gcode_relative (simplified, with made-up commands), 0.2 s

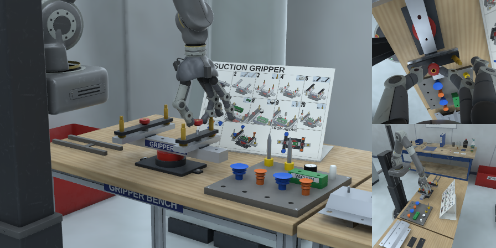R 475 -121 163, 3 -2 -100, 93 -37 4, 25, tips 0 -26 175, 30 96 176, 0 22 177, -30 95 176. Base. Camera -924 -1084 555, 79 57 -24, 58 -81 -1

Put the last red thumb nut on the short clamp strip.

G91 G1 X0.3 Y0.5 Z-1.6 A0.0 B0.0 C-0.5 S10.0
